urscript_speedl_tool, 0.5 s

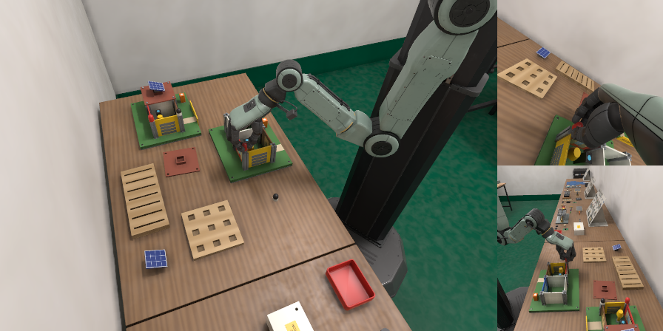R -3 743 740, -1 100 0, -98 -1 -18, 7, tips 20 43 149, 31 69 150, 9 71 150, -13 52 68. Base. Camera 1675, 1 75 66, 100 -1 0

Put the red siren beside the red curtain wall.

speedl(in_tool([0.001, -0.003, 0.007, 0.04, -0.07, 0.00]), a=5)
rq_move(255)
set_thumb([0.000, 0.000, 0.000])
set_index([0.000, 0.000, 0.000])
set_middle([0.000, 0.000, 0.000])
set_ring([0.000, 0.000, 0.000])
set_base([0.000, 0.000, 0.000])
